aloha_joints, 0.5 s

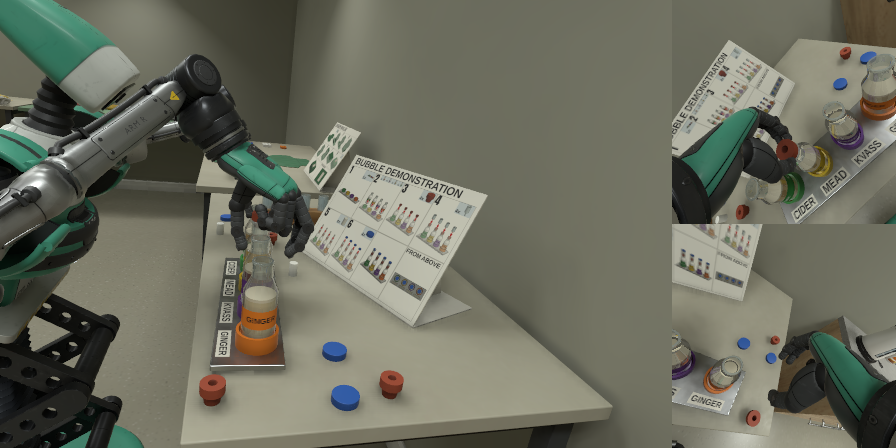R joints 114 79 -61 131 82 -99 58, 449 -276 1017, 0 0 -100, 98 -19 0, 50, tips 15 14 124, 24 79 125, 6 79 125, -10 41 66, -21 39 59. L joints 122 33 -79 120 76 -89 71, 463 -9 978, 0 0 -100, -96 28 0, 24, tips 15 -27 124, 24 -66 125, 7 -68 125, -10 -43 56, -22 -41 51. Torso joints 130. Base. Camera 385 -835 1231, 26 92 -30, 96 -24 12
[2.122, 0.575, -1.375, 2.096, 1.323, -1.551, 1.247, 0.25, 0.015, -0.027, 0.124, 0.024, -0.066, 0.125, 0.007, -0.068, 0.125, -0.010, -0.043, 0.056, -0.022, -0.041, 0.051, 1.983, 1.381, -1.057, 2.283, 1.431, -1.724, 1.016, 0.52, 0.015, 0.014, 0.124, 0.024, 0.079, 0.125, 0.006, 0.079, 0.125, -0.010, 0.041, 0.066, -0.021, 0.039, 0.059, 0.130, 0.000, 0.000, 0.000]

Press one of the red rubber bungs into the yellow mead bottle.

[1.926, 0.690, -1.225, 1.967, 1.694, -1.266, 0.133, 0.09, 0.019, -0.063, 0.108, 0.021, -0.047, 0.119, 0.006, -0.049, 0.117, -0.011, -0.043, 0.055, -0.021, -0.041, 0.052, 1.983, 1.381, -1.057, 2.283, 1.431, -1.724, 1.015, 0.53, 0.015, 0.014, 0.124, 0.023, 0.079, 0.125, 0.006, 0.080, 0.125, -0.010, 0.041, 0.065, -0.021, 0.039, 0.060, 0.130, 0.000, 0.000, 0.000]
